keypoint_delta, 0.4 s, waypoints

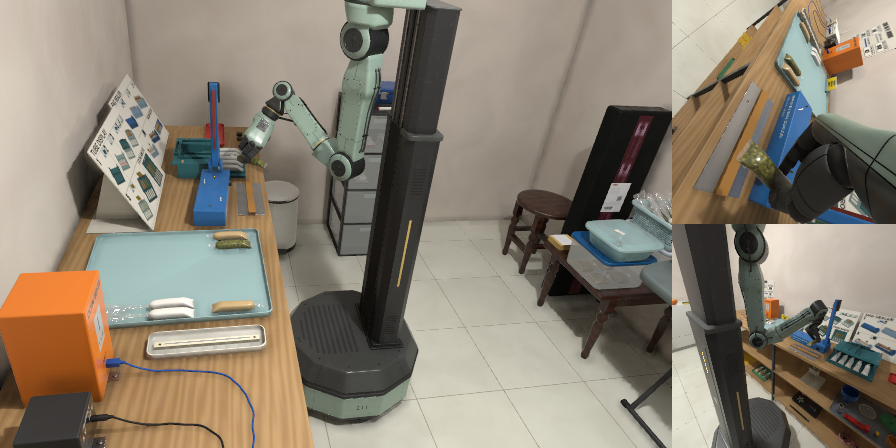R -253 709 1673, -47 85 24, -19 17 -97, 9, tips 20 37 148, 21 75 149, 8 54 76, -13 52 67. Base. Camera 836, 5 50 87, 100 -9 0

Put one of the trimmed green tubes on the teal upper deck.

R410496641485498480492495496t502518495i503482494m500500501r500499500
